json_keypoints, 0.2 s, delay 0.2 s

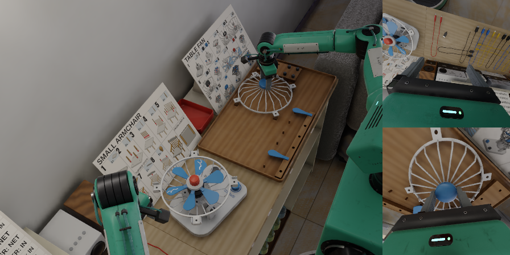R 567 -593 95, 0 0 -100, 67 -74 0, 52. L 537 333 429, 0 0 -100, 0 100 0, 110. Base. Camera 140 598 1322, 37 -53 -76, -87 -47 -10
{"right": {"points": [566.8, -592.5, 215.2, 542.3, -566.0, 95.2, 590.8, -619.6, 95.3]}, "left": {"points": [536.9, 333.1, 548.7, 536.6, 398.1, 428.7, 536.7, 268.1, 428.7]}, "base": [0.0, 0.0, 0.000]}

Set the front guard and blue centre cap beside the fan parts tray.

{"right": {"points": [567.6, -592.1, 211.9, 546.7, -569.3, 91.8, 588.5, -615.5, 91.9]}, "left": {"points": [536.9, 333.5, 548.7, 536.6, 398.3, 428.7, 536.7, 268.3, 428.8]}, "base": [0.0, 0.1, 0.000]}
